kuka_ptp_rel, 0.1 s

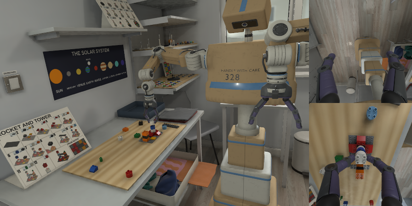R joints 67 118 -98 121 -59 -5 0, 94 -564 108, 0 0 -100, -1 100 0, 26, tips 0 -21 146, 0 22 146. L joints 114 10 -101 91 -83 23 -100, 391 120 280, 0 0 -100, 0 -100 0, 126, tips 0 75 146, 0 -74 147. Torso joints 545. Base. Camera 1194 103 591, -83 -48 -27, -47 88 -10

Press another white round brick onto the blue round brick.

R: PTP_REL {A1 -0.01, A2 -0.19, A3 -0.31, A4 -0.15, A5 0.29, A6 -0.13, A7 -0.04}
R: GRIP(11.0)
R: SET_thumb({thumb_x 0.0, thumb_y 1.0, thumb_z -0.5})
R: SET_index({index_x 0.0, index_y -1.5, index_z -1.0})
